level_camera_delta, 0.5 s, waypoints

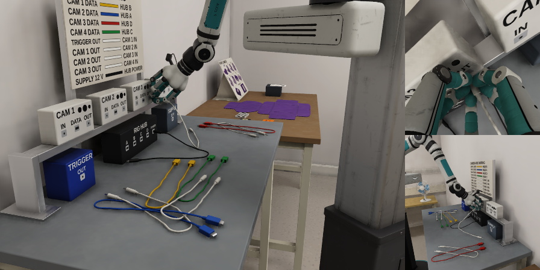R -171 233 1254, -70 68 22, 65 73 -21, 14, tips 0 -13 143, 11 -3 142, 11 11 144, -11 12 144, -11 -3 142. Base. Camera 401, 0 29 96, 100 0 0

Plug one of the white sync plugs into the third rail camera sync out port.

R518504495500498501508t500494499i505499500m502503500r499503500l497499500 B500500500
